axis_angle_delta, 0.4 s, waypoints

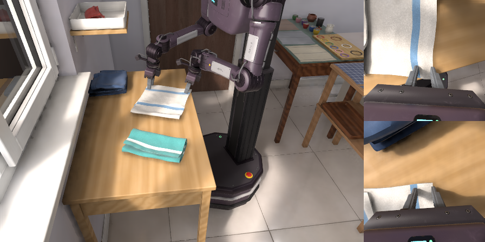R 391 -226 776, 13 -10 -99, -59 -81 1, 34. L 219 -110 777, 22 -16 -96, -58 -81 0, 29. Base. Camera 707 1033 1577, -29 -72 -64, -93 37 0

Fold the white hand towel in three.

right position: 0.2 0.3 -0.3; rotation: -0.86 0.50 0.05 0.3; gripper: 2.0
left position: 0.3 0.4 -0.2; rotation: -0.55 0.81 -0.21 0.1; gripper: 2.0
base: 0.0 0.0 0.0
